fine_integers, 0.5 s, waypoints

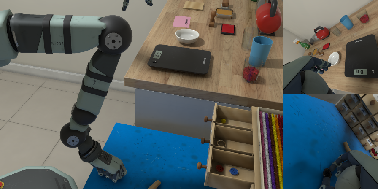R 294 -383 -3, -1 0 -100, 76 -65 -1, 8, tips 14 24 90, 15 54 91, 5 36 58, -8 34 52. L 558 -68 384, 0 0 -100, -100 0 0, 81, tips 13 10 103, 18 -89 104, 3 -89 105, -11 -90 102. Camera 90 -908 746, 40 68 -61, 87 -50 1
29375,-38274,-287,-28484,-13193,165,837,1438,2413,8984,1472,5372,9085,491,3648,5793,-800,3420,5178,55810,-6823,38438,-22218,22209,39,8060,1261,1027,10333,1776,-8897,10428,334,-8946,10526,-1057,-9014,10208

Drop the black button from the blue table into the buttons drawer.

29418,-38253,780,-28467,-13192,189,0,1520,2838,8889,1569,4855,8923,491,3643,5647,-801,3419,5104,55820,-6862,38430,-22214,22208,23,8060,1261,1027,10332,1776,-8897,10428,334,-8946,10526,-1057,-9014,10208
